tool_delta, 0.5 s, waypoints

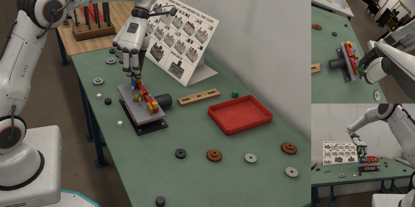R -67 616 942, 1 100 0, -42 0 -91, 14, tips 16 46 176, 34 80 177, 8 81 177, -14 57 86, -30 57 77. Base. Camera 755, 0 64 77, 100 0 0

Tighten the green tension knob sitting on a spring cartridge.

R499500501500499544486t512529491i497487494m500486494r499502494l500502495 B500501500
